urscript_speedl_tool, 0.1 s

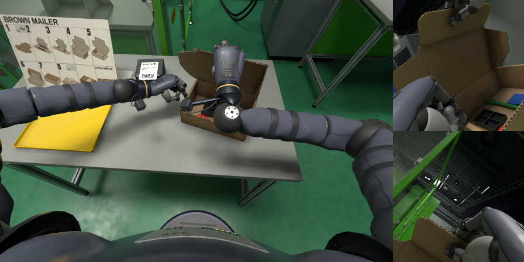R 67 319 463, 2 41 91, 1 -91 41, 0, tips 23 42 123, 25 54 126, 6 51 124, -10 43 56, -22 42 51. L -44 492 456, 61 79 9, -63 55 -54, 0, tips 21 -44 81, 18 -47 124, 6 -44 74, -10 -40 66, -22 -39 60. Camera 1391, 0 85 53, 100 0 0

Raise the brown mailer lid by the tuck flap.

speedl(in_tool([0.000, 0.000, 0.000, 0.00, 0.00, 0.00]), a=5) # right
rq_move(255) # right
set_thumb([0.000, 0.000, 0.000]) # right
set_index([0.000, 0.000, 0.000]) # right
set_middle([0.000, 0.000, 0.000]) # right
set_ring([0.000, 0.000, 0.000]) # right
set_little([0.000, 0.000, 0.000]) # right
speedl(in_tool([0.000, 0.005, 0.002, 0.00, 0.00, 0.00]), a=5) # left
rq_move(255) # left
set_thumb([0.000, 0.000, 0.000]) # left
set_index([0.000, 0.000, 0.000]) # left
set_middle([0.000, 0.000, 0.000]) # left
set_ring([0.000, 0.000, 0.000]) # left
set_little([0.000, 0.000, 0.000]) # left
